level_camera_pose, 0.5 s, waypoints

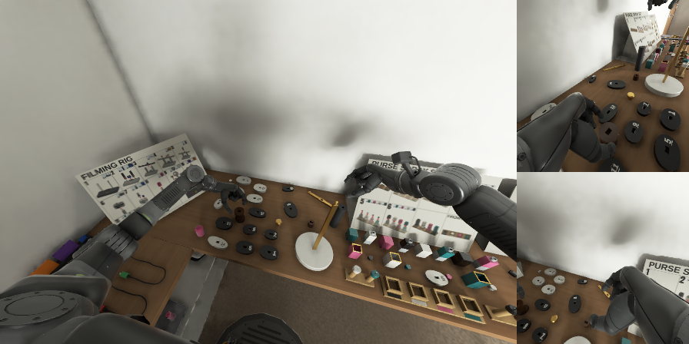R 289 405 374, -56 82 14, 23 -1 97, 31, tips 15 15 124, 15 78 126, 6 44 74, -10 40 66, -21 39 59. L -91 596 439, 34 85 -41, -77 0 -64, 33, tips 15 -14 125, 15 -80 125, 6 -43 75, -10 -40 66, -21 -39 60. Base. Head 15 42. Camera 1440, 0 67 74, 100 0 0
R572601344444582514523499597031t500500500i500500500m500500500r500500500l500500500 L477649360534585459423500436033t500500500i500500500m500500500r500500500l500500500 B500500500 E500500

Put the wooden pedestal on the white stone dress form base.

R572601344444582514524500597030t501500500r500501500 L478655359534585460424500436033r500499500 B500500499 E501500
